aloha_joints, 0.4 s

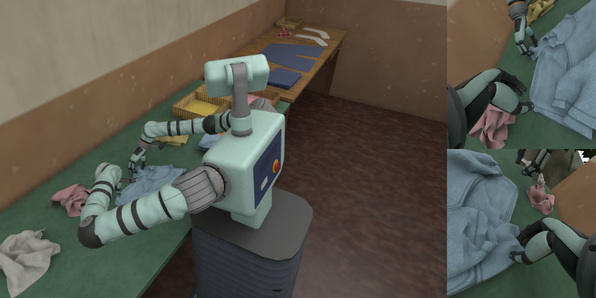R joints 58 25 -43 56 97 -68 -30, 590 -79 13, 1 0 -100, 33 94 1, 24, tips 13 20 104, 17 57 105, 3 57 105. L joints 57 51 -60 100 72 -58 36, 523 116 71, 0 0 -100, -74 67 0, 25, tips 13 -21 104, 18 -58 105, 4 -58 105. Torso joints 250. Base. Camera -297 767 1016, 37 -71 -60, -88 -47 2
[0.997, 0.885, -1.054, 1.741, 1.252, -1.013, 0.621, 0.31, 0.013, -0.021, 0.104, 0.018, -0.058, 0.105, 0.004, -0.058, 0.105, 1.006, 0.439, -0.753, 0.976, 1.691, -1.184, -0.529, 0.30, 0.013, 0.020, 0.104, 0.017, 0.057, 0.105, 0.003, 0.057, 0.105, 0.250, 0.000, 0.000, 0.000]

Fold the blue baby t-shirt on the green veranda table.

[0.998, 0.885, -1.054, 1.740, 1.253, -1.013, 0.621, 0.31, 0.013, -0.021, 0.104, 0.018, -0.058, 0.105, 0.004, -0.058, 0.105, 1.005, 0.436, -0.754, 0.969, 1.690, -1.183, -0.535, 0.16, 0.013, 0.025, 0.104, 0.017, 0.051, 0.105, 0.003, 0.052, 0.105, 0.250, 0.000, 0.000, 0.000]
